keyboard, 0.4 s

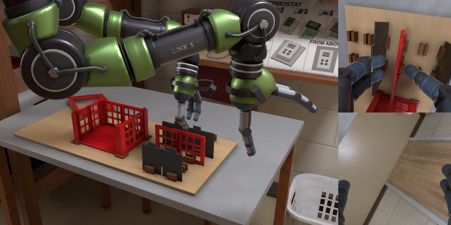R 220 348 687, 59 80 13, 78 -60 17, 126, tips 0 -75 146, 12 74 147, -12 74 147. L 51 471 982, 10 98 19, -46 21 -86, 27, tips 0 23 146, 12 -21 146, -12 -22 146. Base. Camera 626, -1 41 91, 100 1 0

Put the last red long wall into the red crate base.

L> d2 s1 x1
